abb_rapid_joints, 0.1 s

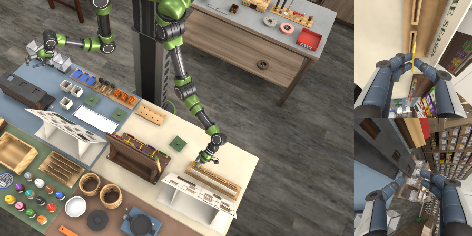R joints 40 -6 126 0 -100 0, 444 -525 1058, 66 -55 -50, 38 -32 87, 32, tips 0 -25 145, 12 23 146, -12 24 147. L joints 62 25 61 48 -77 117, 424 643 879, 11 -25 -96, 99 3 11, 0, tips 0 8 144, 12 -7 146, -12 -7 146. Torso joints 726. Base. Camera 1132 732 2602, -46 -17 -87, -48 88 8
T_ROB_R: MoveAbsJ [40.3,-5.6,126.0,0.3,-100.4,-0.3], vmax, fine, tool0;
T_ROB_R: g_MoveTo 31.6;
T_ROB_R: Set_thumb [0.0,-25.1,145.3];
T_ROB_R: Set_index [11.5,23.4,146.1];
T_ROB_R: Set_middle [-11.5,23.8,146.8];
T_ROB_L: MoveAbsJ [62.5,25.4,61.3,47.8,-77.0,116.8], vmax, fine, tool0;
T_ROB_L: g_MoveTo 0.0;
T_ROB_L: Set_thumb [0.0,8.3,144.0];
T_ROB_L: Set_index [11.5,-6.9,146.0];
T_ROB_L: Set_middle [-11.5,-6.6,146.4];
Set_torso [725.8];
Set_base [0.0,0.0,0.0];

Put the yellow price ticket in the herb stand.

T_ROB_R: g_MoveTo 31.8;
T_ROB_R: Set_thumb [0.0,-24.6,145.8];
T_ROB_R: Set_index [11.5,23.5,146.1];
T_ROB_R: Set_middle [-11.5,23.7,146.9];
T_ROB_L: MoveAbsJ [59.1,17.6,77.7,45.4,-82.2,126.5], vmax, fine, tool0;
T_ROB_L: g_MoveTo 0.2;
T_ROB_L: Set_thumb [0.0,-2.1,139.2];
T_ROB_L: Set_index [11.5,1.8,141.6];
T_ROB_L: Set_middle [-11.5,3.2,142.2];
Set_base [0.0,0.1,0.0];
